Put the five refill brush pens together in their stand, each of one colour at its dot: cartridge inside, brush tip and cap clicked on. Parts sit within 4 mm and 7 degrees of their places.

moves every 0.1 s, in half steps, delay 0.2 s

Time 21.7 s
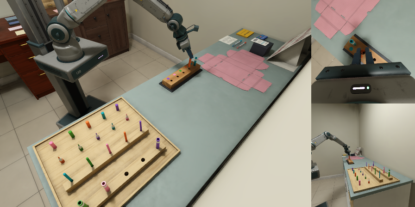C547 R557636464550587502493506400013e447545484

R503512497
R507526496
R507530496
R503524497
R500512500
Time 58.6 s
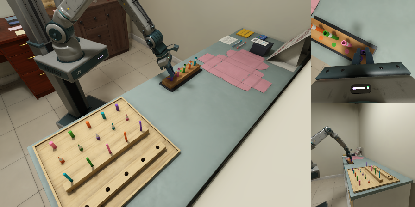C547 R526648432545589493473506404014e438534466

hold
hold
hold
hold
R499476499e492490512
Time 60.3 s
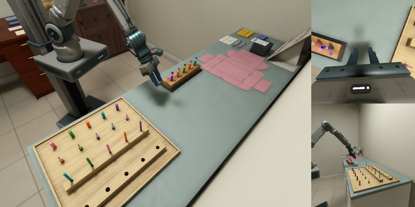C547 R501636396543589483454506411031e424523453

R433496399500524500500
R433498399500526500500
R434502401499526499500
R435502405499526499500
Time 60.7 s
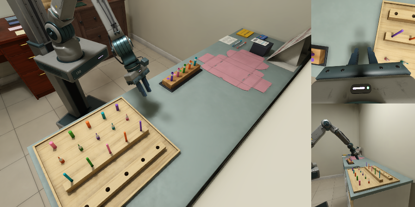C547 R486635375540589476439506421026e420523445

R435500408500526500497
R437500406499526501507
R438502405497526500500
R438500405499526499500
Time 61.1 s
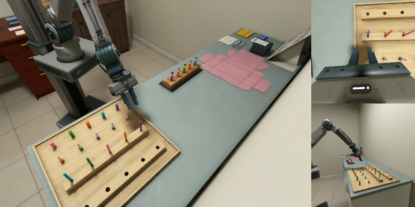C547 R471635355535588469425506434023e418525438

R437498406499526499500
R437496406500524500500e509524468
R435496405500524500500
R434498403497522500500
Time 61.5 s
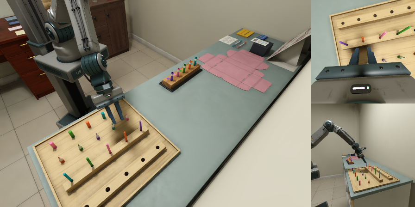C547 R457635336529588462414506449023e419529430

R433500402497522500500
R431500403500520500500
R431500406500518500500
R432500408499516499500
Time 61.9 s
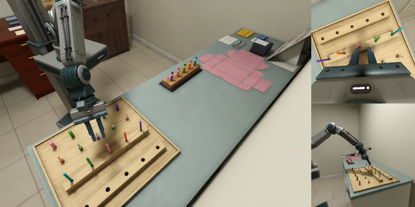C547 R440635314522588458407506464023e418536420

R438500408497514500500
R444502418
R455506433500504500500e482542454
R467510455e486534467
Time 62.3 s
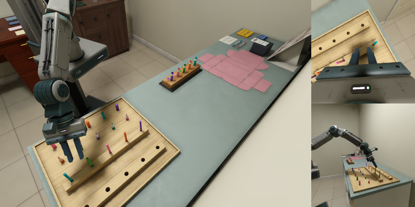C547 R429635297518588456404505472023e414545408

R481514474
R492510488
hold
hold
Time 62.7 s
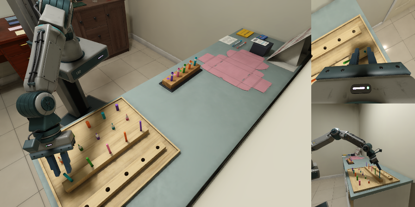C547 R424638291518588456404506472023e412551403

hold
hold
R497512497
R496524496
R495528494
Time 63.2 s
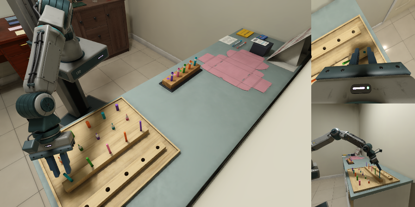C547 R424638291518588455404506472023e412551402

R496520496
R499510499
hold
hold
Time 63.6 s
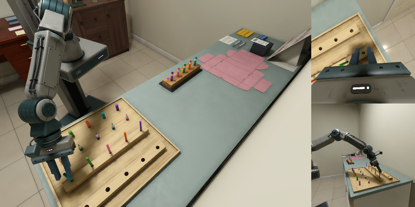C547 R423643290518588456404506472023e412554401

R500500500500500500477
hold
hold
hold
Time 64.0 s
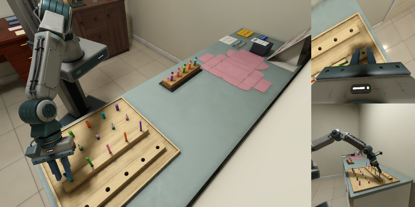C547 R423643290518588455404506472007e412554401

R500496500
R499484499
R499468499
R499458499
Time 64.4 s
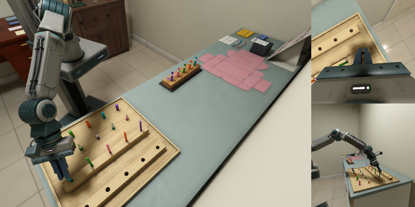C547 R423641289518588456404506472007e411553401

R499460499
R499478499
R501492499
hold
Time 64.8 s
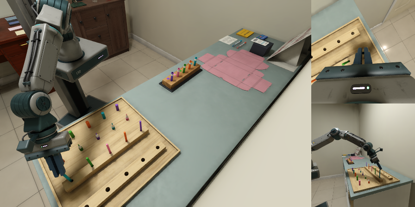C547 R423635289518588456404506472006e411551402

hold
R501478501
R505454506
R519428526
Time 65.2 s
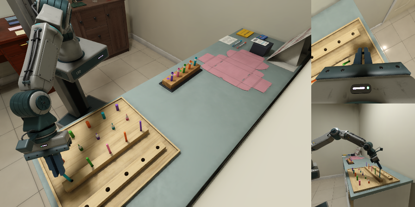C547 R423633289518588456404506472006e411550403

R533420548500498500500
R548424567500494500500
R554438578500490500500e519444572
R561456585500488500500
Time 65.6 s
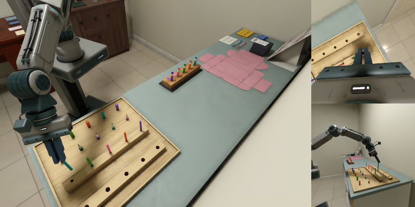C547 R429618298519587455405506470006e413539413

R564468588501486501500
R566474591501486501500
R566480591500484500500
R568484590500482500500
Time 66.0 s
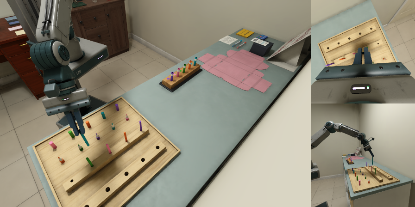C547 R443610316523588458408506461006e416529428

R568486587503482500500
R569490585501480501500
R571496587500480500500
R569498588500478500500e503482545
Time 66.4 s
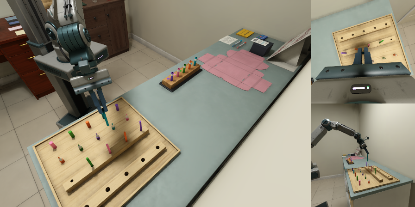C547 R458607334528588461414505449006e416522440

R567502588500478500500e504484543
R565504589500478500500e498486540
R565504592501478499500e495488537
R566504594501476499500
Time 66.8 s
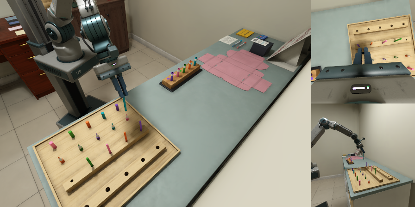C547 R475607355535587466424505435006e416519449

R570506595500476500500
R573506596501476501500
R576504596501476501500
R575504594500476500500
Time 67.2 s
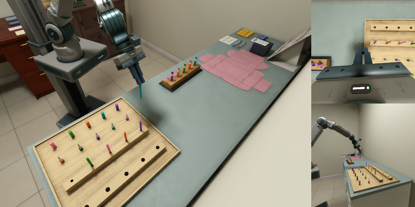C547 R491608374540588474437506423006e416517456

R573506596500476500500
R572504594501476499500
R570504595501476499500
R568504592500476500500e520510528
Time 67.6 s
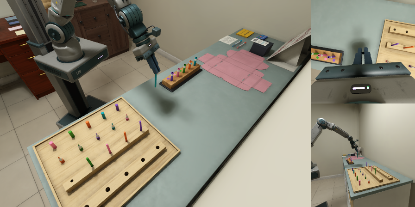C547 R505609392544588480449506414006e419518461

R565506592500476500500e524512529
R566508591500478500500
R567506588501478499500
R567506588501478499500
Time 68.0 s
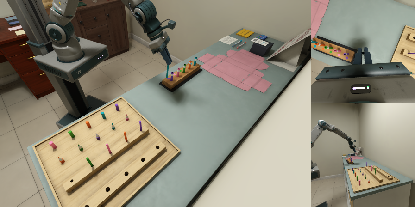C547 R520610411546588488465506407006e424520467

R567504588500480500500
R566504591500482500500
R568504592499482499500
R566504594500482497500
